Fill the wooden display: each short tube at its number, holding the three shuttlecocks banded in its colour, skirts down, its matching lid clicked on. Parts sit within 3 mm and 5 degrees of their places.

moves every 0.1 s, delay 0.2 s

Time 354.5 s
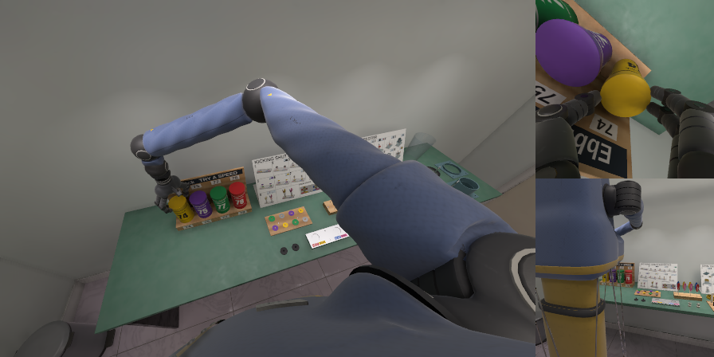C548 R382687381489599509439500421077t500450676i515550678m485549678e492562381

hold
R500499498t500509499i500492499m500493499
Rt500501500i500499500m500499500
Rt500499500i500501500m500501500
Rt500498500i500503500m500503500
Rt500497500i500504500m500504500
Rt500495500i500505500m500505500
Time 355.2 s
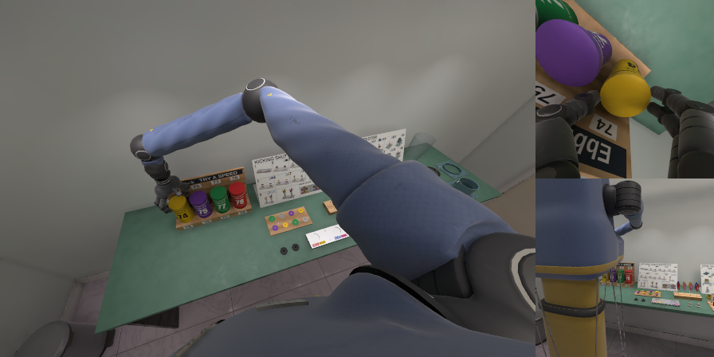C548 R382687381489599509439500421082t500448677i515552678m485551678e492562381

Ri500503500
Rm500502500
Rt500499500
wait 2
R499495499
R499490499
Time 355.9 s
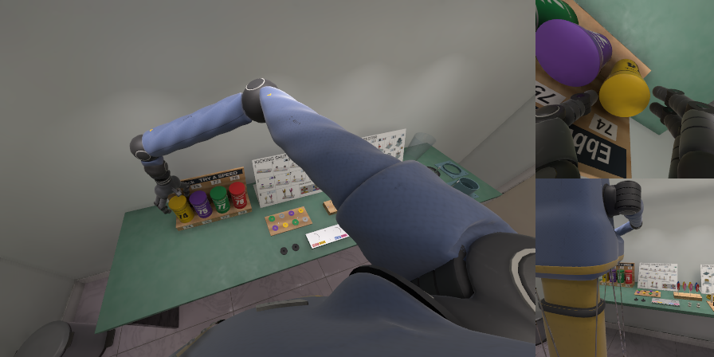C548 R382687381489599509439500421089t500443677i515555678m485555678e492562381

R499485499
R500482498
R501478498
R505474497t500496500i500504500m500504500
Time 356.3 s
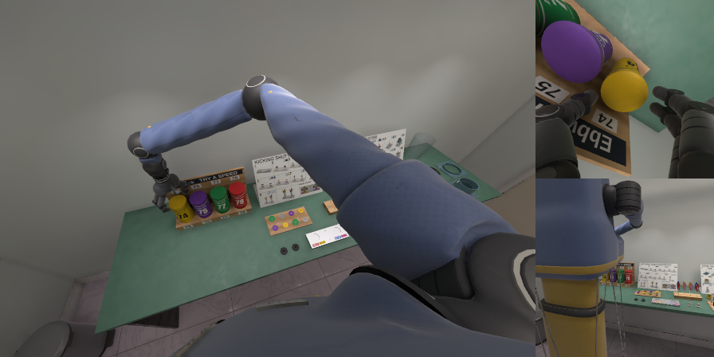C548 R382681380489599509439500421089t500443677i515555678m485555678e493559381

R515473491t500487500i500512500m500513500
R525475484499501499500t500482500i500519500m500519500
R531479479498507499500t500485500
R533483478497513498500t500490500
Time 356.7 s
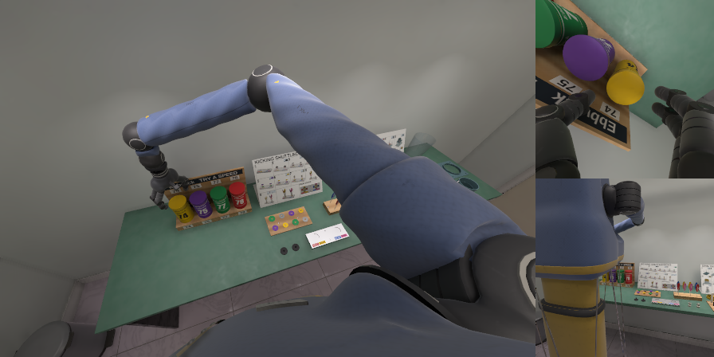C548 R389670376489599509437500422117t500429677i515569678m485569679e499553384

R533486477496516497500
R533487477496517497500e513473503
R534488478496517497500t500501500e512466502
R536488479496517496500t500501500e514467502
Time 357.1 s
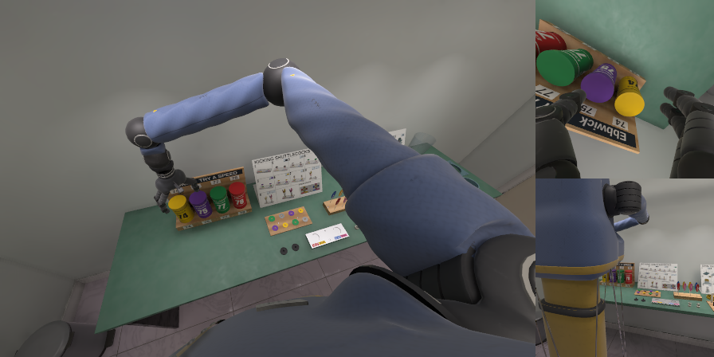C548 R403664367493599507421499439129t500423677i515574678m485574678e507547386

R537490478495517496500e515476502
R536491480496517497500e516473501
R532494482496515497500e516482502
R526495486497512498500e516494503
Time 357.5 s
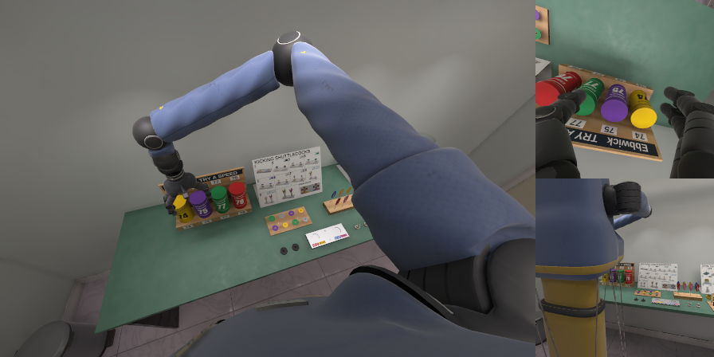C548 R418661359497600503409499459128t500424677i515574678m485574678e514534387

R520497490497509498500e515502504
R516498492498506498500e512503503
R512499493e509501502
R509499494
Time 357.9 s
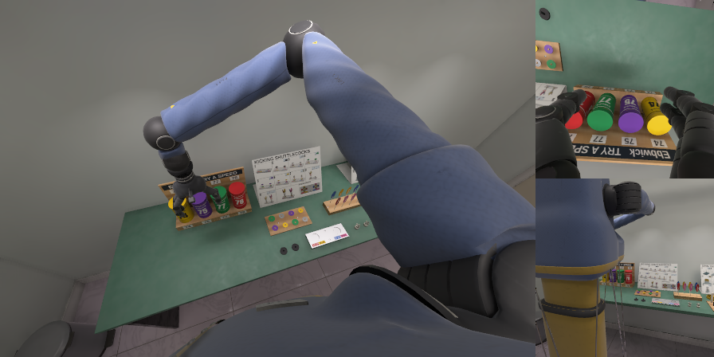C548 R426660356499600501405500470128t500424677i515575678m485574678e520533389

R505498496
hold
hold
hold
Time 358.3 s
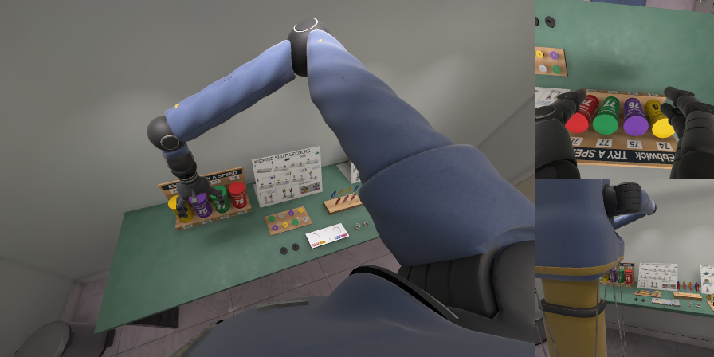C548 R429659354500600500405500470128t500424677i515574678m485574678e522532389

hold
hold
hold
hold
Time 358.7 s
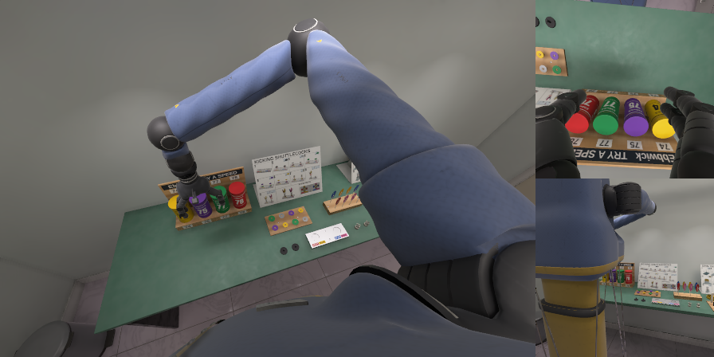C548 R429659354500600500405500470128t500424677i515574678m485574678e522532389

hold
hold
hold
hold
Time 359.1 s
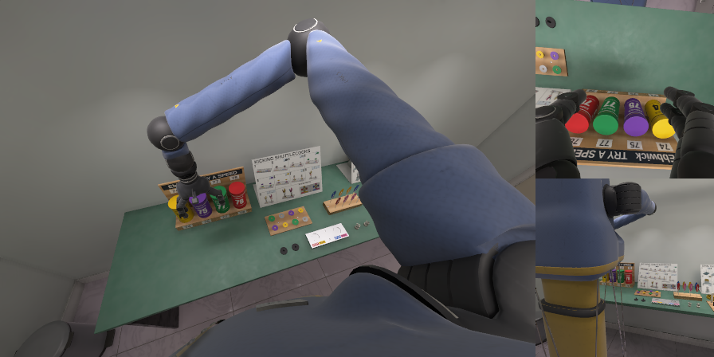C548 R429659354500600500405500470128t500424677i515574678m485574678e522532389

done
